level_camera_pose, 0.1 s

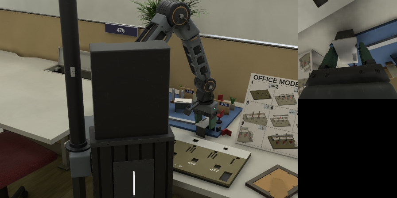R 245 756 1533, 8 99 9, -73 0 69, 60. Base. Camera 812, 0 39 92, 100 0 0
R561689633508599509427500569060 B500500500

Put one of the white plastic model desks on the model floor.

R561689633508599509427500569020
